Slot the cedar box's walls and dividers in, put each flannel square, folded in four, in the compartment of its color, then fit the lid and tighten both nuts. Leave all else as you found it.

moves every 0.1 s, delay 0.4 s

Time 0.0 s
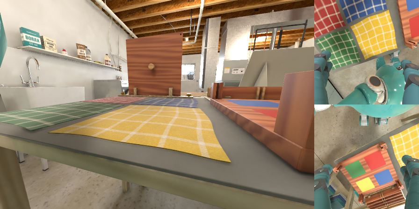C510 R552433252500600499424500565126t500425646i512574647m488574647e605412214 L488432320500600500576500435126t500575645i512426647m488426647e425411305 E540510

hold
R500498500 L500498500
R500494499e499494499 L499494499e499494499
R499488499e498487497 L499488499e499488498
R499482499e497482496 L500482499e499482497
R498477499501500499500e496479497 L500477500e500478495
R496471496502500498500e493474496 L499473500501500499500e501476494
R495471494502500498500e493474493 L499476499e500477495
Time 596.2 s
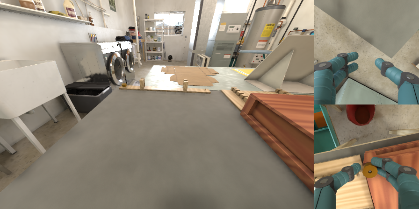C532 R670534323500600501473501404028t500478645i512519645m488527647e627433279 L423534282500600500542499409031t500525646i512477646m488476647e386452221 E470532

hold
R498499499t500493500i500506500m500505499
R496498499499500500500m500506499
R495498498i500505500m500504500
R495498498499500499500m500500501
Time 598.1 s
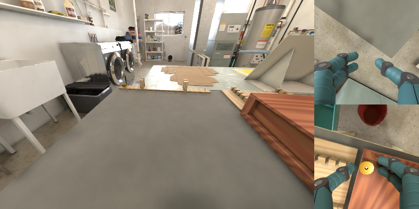C532 R668533322501600500540500408042t500470645i512529647m488529647e628432275 L423534282500600500542500409031t500525646i512477646m488476647e386452221 E470532

R500500500500445500500
R500500500500445500500
R500500500500446500500
R500500500500455500500
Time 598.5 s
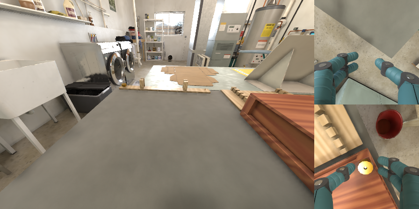C532 R667533322501600501595500469042t500470645i512529647m488529647e629433274 L423534282500600500542499409031t500525646i512477646m488476647e386452221 E470532

R500500500500466500500
R500500500500481500500
hold
hold
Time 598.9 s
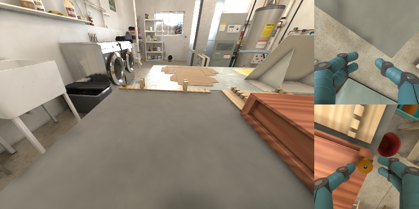C532 R667534322500600501588500548042t500470645i512529647m488529647e630434272 L423534282500600500542499409031t500525646i512477646m488476647e386452221 E470532

R499500499t500503501i500496500m500495500
R497500498500500500500t500504501i500495500
Rt500504500i500495500m500494500
Rt500506500i500495500m500495500
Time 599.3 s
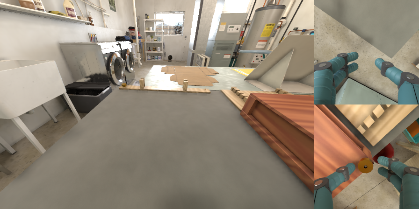C532 R668534322500600501574500567042t500470645i512529647m488529647e631434272 L423534282500600500542499409031t500525646i512477646m488476647e386452221 E470532

Rt500506500i500495500m500495500
Rt500505500i500495500m500495500
Rt500505500i500495500m500495500
Rt500505500i500495500m500494500
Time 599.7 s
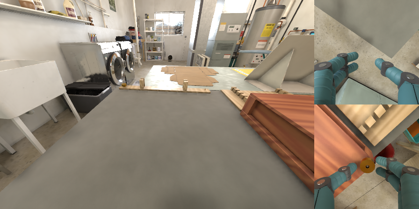C532 R667534321500600501574500567033t500474646i512524647m488524647e631433271 L423534282500600500542499409031t500525646i512477646m488476647e386452221 E470532

Rt500502499i500499499m500498499
Rt500509496i500494497m500493497
Rt500517493i500487495m500487495
Rt500521490i500484494m500483493
hold
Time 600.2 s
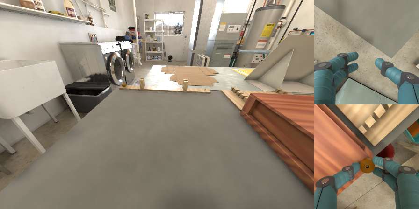C532 R667533321500600501574500567022t500480646i512519647m488519647e631433271 L423534282500600500542499409031t500525646i512477646m488476647e386452221 E470532

Ri500484494
Rt500520491
hold
hold
hold
hold
R500499500
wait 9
R500499500500504500500
R500499500500508500500
R500499500500511500500
R500499500500513500500
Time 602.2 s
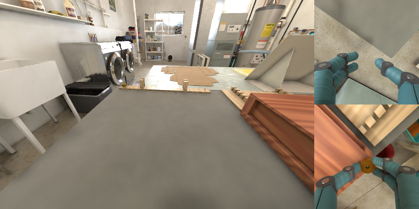C532 R667534321500600501574500567019t500482645i512517646m488517646e630433271 L423534282500600500542499409031t500525646i512477646m488476647e386452221 E470532

R500499500500513500500
R500499500499514500500
R501499500499514500500
R501499499500513500500
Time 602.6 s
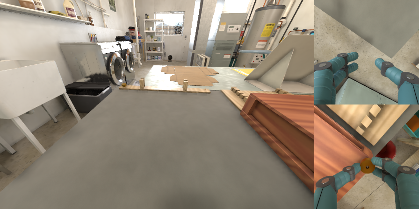C532 R667534322500600501584500555018t500482645i512516646m488517646e630433271 L423534282500600500542499409031t500525646i512477646m488476647e386452221 E470532

R501499499500510500500i500488495m500483493
R501499499500507500500
R501499499500506500500
R501499499500506500500
